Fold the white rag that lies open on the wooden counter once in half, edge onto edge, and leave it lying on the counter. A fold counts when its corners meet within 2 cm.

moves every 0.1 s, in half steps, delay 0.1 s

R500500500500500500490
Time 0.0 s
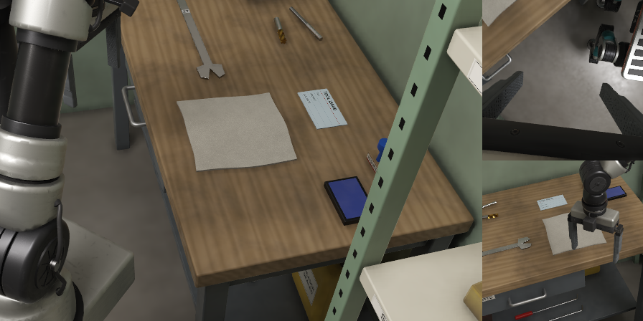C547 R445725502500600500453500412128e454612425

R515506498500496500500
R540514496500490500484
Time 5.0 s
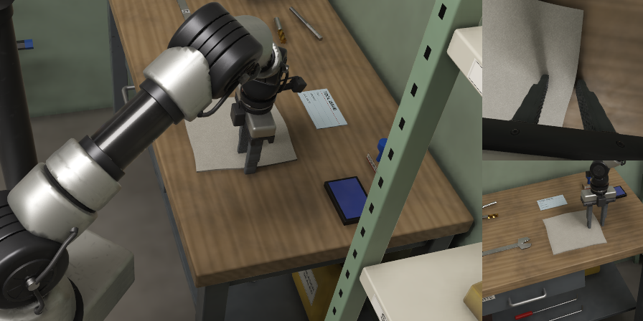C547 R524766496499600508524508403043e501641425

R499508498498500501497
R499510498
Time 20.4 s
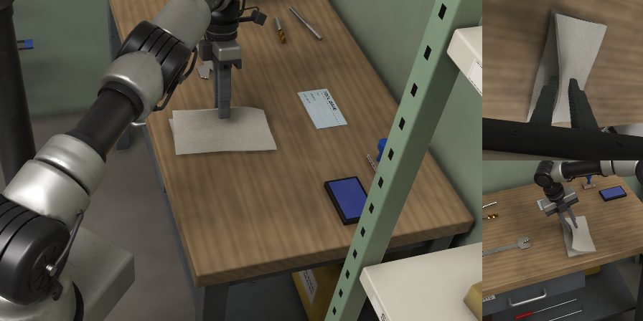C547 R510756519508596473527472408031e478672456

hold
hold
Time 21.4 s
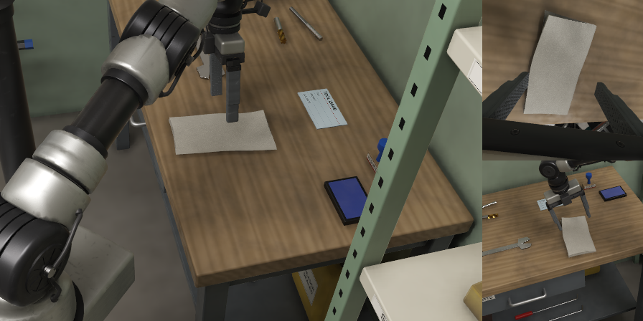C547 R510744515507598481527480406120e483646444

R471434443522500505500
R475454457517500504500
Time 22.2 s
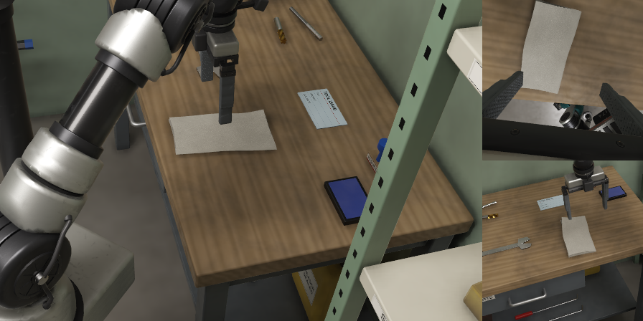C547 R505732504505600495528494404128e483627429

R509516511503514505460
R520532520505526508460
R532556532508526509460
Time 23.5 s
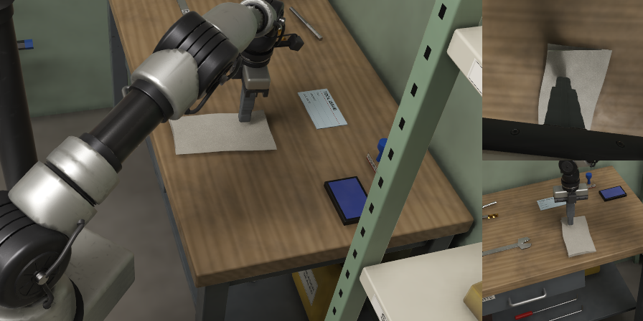C547 R523761522498600506515506401000e494658442

R538514526
R527506516
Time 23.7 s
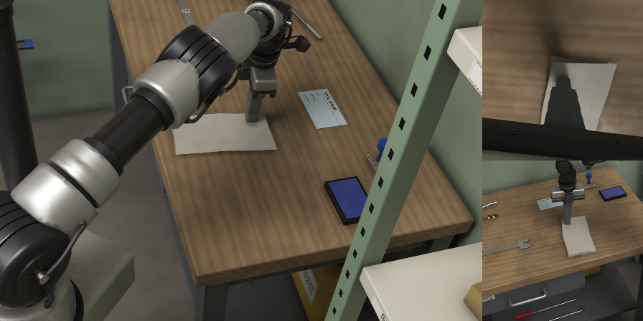C547 R527763525498600506515506401000e494665444

R515498505
R500480493
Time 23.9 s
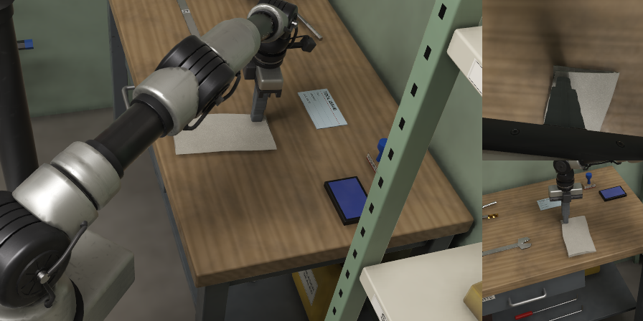C547 R530764527498600506515506401000e494671446

R489456479502500499540
R474430462
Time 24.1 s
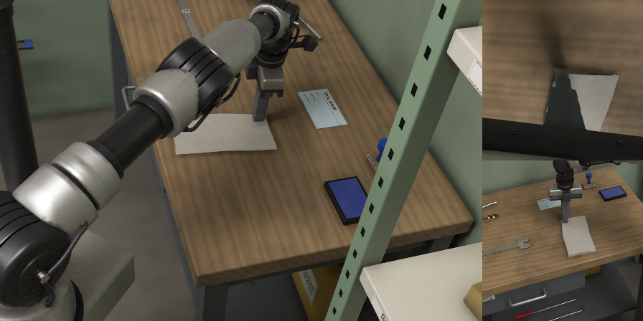C547 R530762526498600506515507401000e494667445

R460414449500500500540
R453420449497500499533
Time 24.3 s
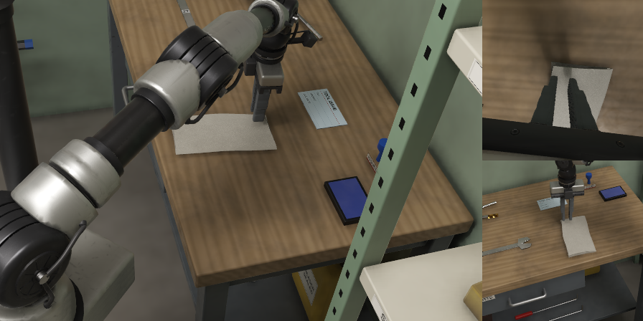C547 R528756523499600507515507401040e495655440

R455434453496500500537
R460446459496500500500e488432467
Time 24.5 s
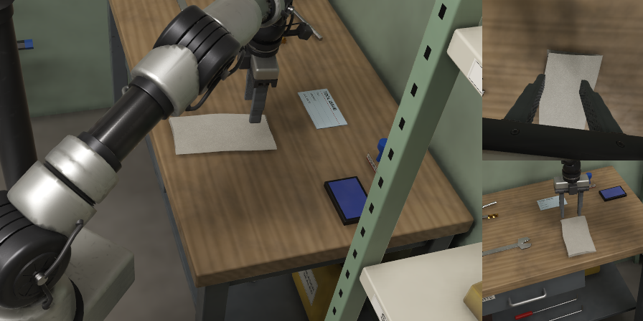C547 R525750520499600507515507401062e494650438

R460448459494500502537e488440467
R450442456493500500500
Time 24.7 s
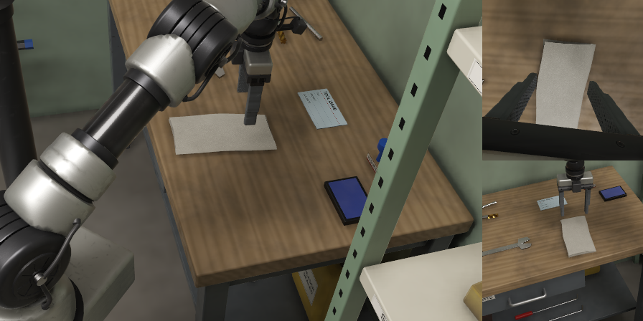C547 R521745516499600506515506401085e493643435

R440438451493500500523
R443446456
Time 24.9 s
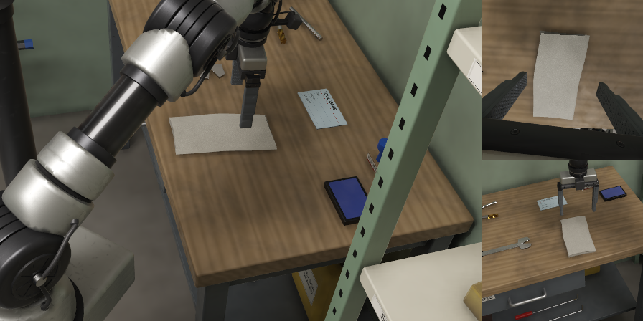C547 R516739511500600504515504401128e490634430

R457460466496500500500
R475480480
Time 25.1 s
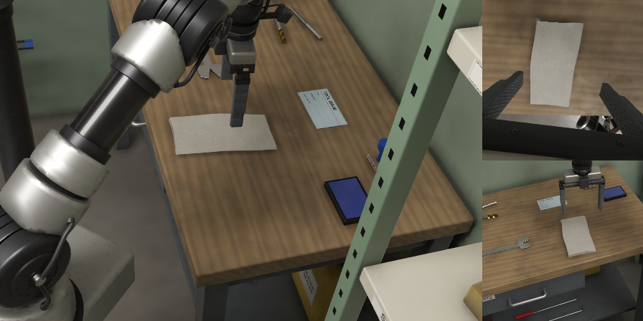C547 R512735508500600503515503401128e488631428

hold
hold
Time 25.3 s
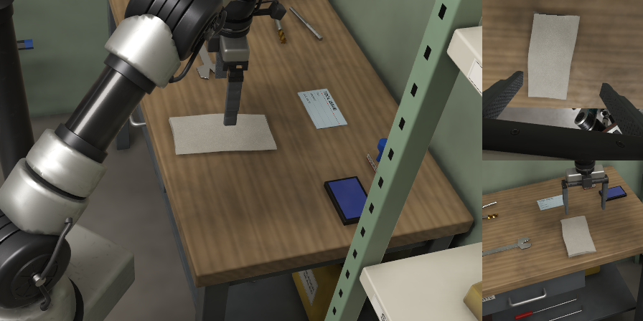C547 R509733506500600502515502401128e487628427

R500498500
hold
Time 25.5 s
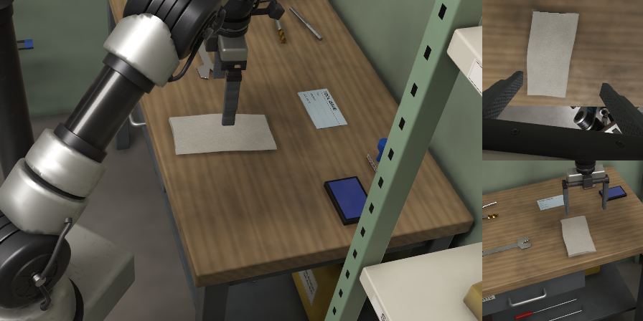C547 R509733506500600501515502401128e487628427

hold
hold
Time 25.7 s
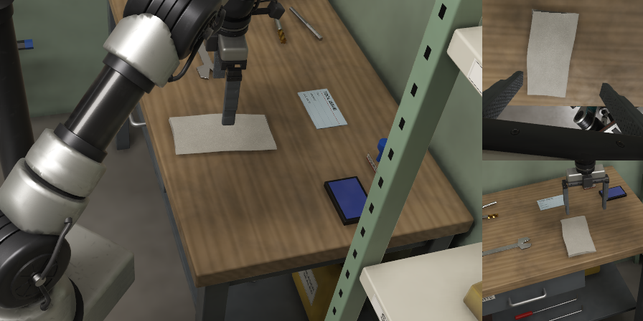C547 R509732506500600501515501401128e487628427

hold
hold
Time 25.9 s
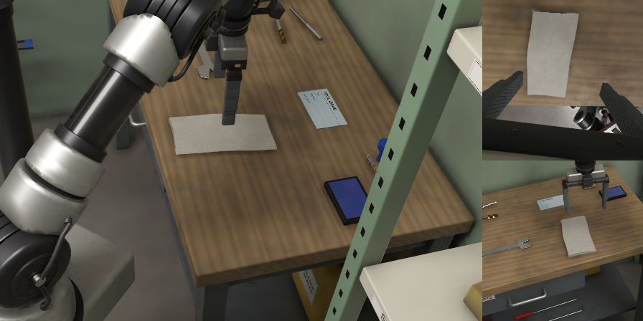C547 R509732506499600501515501401128e487628427

hold
hold
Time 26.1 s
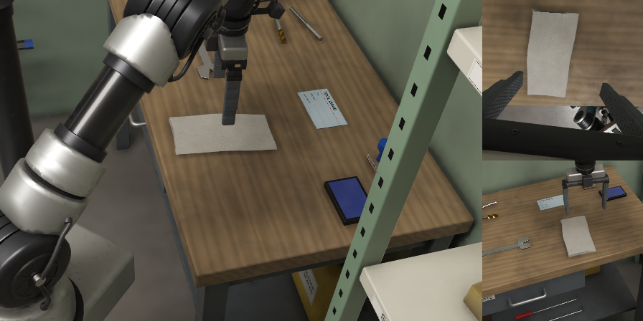C547 R509732506499600501515501401128e487628427

hold
hold
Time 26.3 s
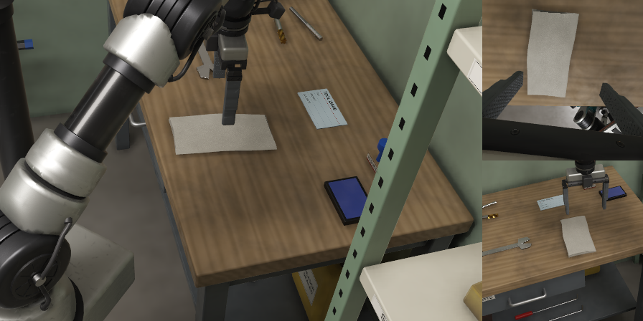C547 R509732506499600501515501401128e487628427

hold
hold
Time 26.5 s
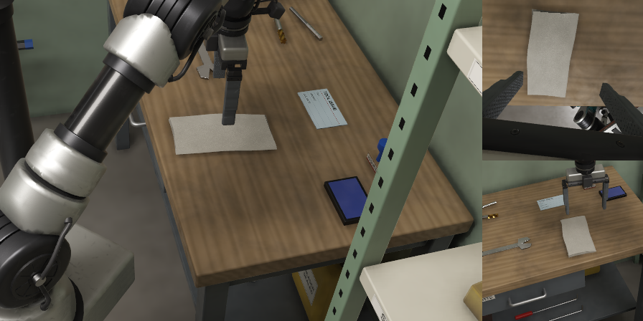C547 R509732506499600501515501401128e487628427

done
